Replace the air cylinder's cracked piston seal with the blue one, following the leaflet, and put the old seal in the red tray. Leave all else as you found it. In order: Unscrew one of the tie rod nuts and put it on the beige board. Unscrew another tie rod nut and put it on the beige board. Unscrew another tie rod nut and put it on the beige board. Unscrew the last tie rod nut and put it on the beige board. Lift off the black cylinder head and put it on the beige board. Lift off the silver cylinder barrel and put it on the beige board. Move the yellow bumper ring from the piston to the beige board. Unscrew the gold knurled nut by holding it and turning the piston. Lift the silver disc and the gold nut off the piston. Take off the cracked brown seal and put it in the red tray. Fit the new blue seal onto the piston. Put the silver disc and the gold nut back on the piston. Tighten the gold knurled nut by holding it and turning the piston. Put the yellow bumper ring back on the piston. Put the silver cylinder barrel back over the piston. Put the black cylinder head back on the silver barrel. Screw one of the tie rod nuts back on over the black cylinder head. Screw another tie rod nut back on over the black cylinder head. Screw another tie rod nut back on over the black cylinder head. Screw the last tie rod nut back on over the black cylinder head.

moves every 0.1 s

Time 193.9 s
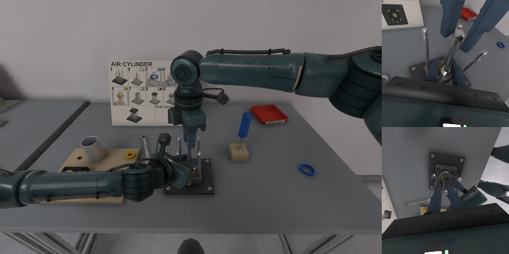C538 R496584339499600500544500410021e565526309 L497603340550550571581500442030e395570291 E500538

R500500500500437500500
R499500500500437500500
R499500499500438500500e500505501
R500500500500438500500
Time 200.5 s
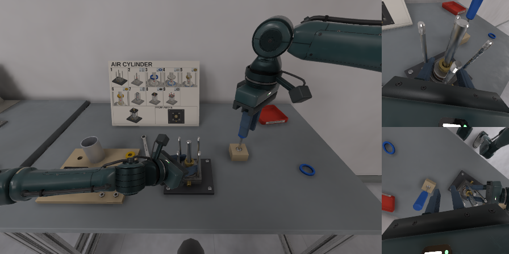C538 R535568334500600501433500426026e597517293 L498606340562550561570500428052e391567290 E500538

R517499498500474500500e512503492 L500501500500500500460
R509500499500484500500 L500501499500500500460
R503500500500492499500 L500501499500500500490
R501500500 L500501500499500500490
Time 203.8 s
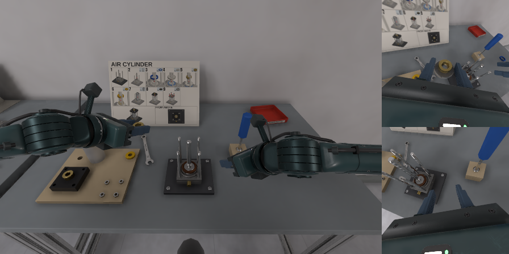C538 R524596331465570562587500549051e616547280 L460573346543550575587500451046e370544269 E500538

R456525482518478513500 L483500502500496500500
R462522491512484510500 L491500502
R469519501507490507500
R478513509503495504500
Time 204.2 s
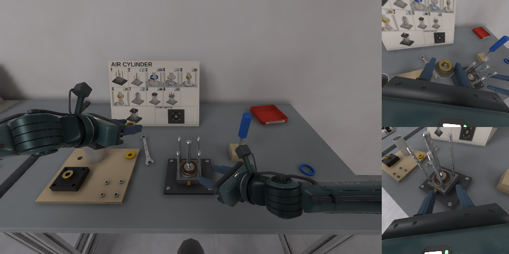C538 R509605327441552562573500569051e613560281 L455573347540550577589500454046e368543266 E500538

R487509509501498501504
R495504506
R498502503500500500497
hold
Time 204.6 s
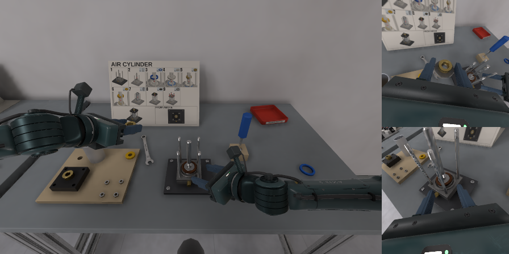C538 R505608330440551561571500570052e610562283 L455573347540550577589500454046e369543266 E500538

R500500500
hold
hold
R493500507
R485501514
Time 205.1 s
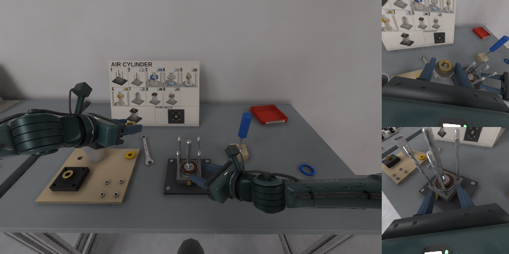C538 R503608332439551561571500570052e609563284 L455573347540550577589500454046e368543266 E500538

R480502518
R481503517 L499500500
R484502515
R488502511
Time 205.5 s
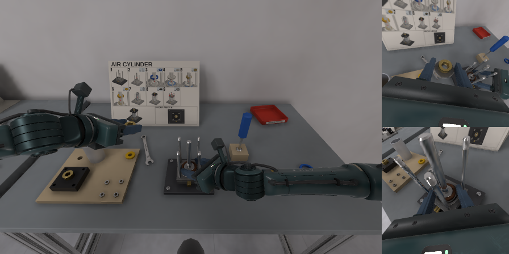C538 R496609339440551561571500570052e601564291 L455573347540550577589500454046e368543266 E500538

R493501507
hold
hold
R500500500500500500460
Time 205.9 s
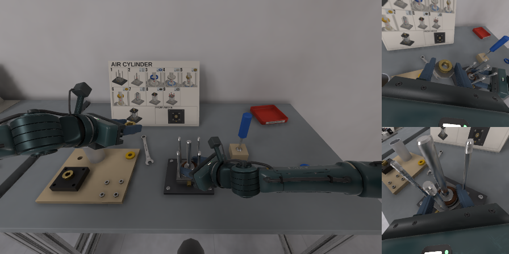C538 R495609340440551561571500570051e599564292 L455573347540550577589500454046e368543266 E500538

R500500500500500500460
R500501500500500500460
R500501500500500500490
R500501500500500500490
R500501500500500500490
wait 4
R501495500
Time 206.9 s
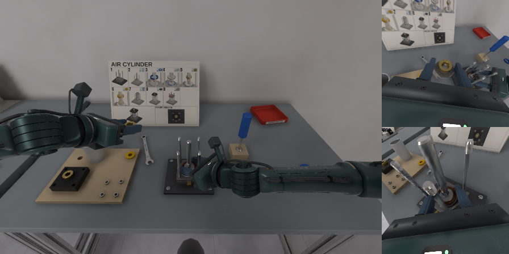C538 R495609340440551561571500570047e599564292 L455573347540550577589500454046e368543266 E500538

R501489500
R501481500
R500474499
R500462499
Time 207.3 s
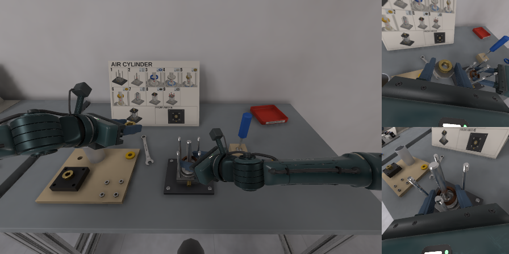C538 R495600340440551561571500570047e600559293 L455573347540550577589500454046e368543266 E500538

R499451499
R499443500
R500442500500501500500
R506451502500503500500
